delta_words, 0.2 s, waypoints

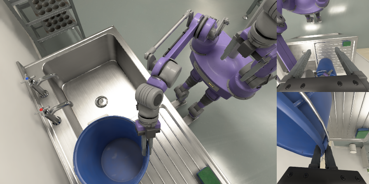R 42 758 86, 0 78 -63, 97 15 18, 10. L 308 522 317, 0 100 0, 53 0 -85, 80. Camera 1901, 1 92 40, 100 -2 0

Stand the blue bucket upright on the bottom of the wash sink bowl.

R right 6 up 16 away 10 tipright 1 close 9 L right 0
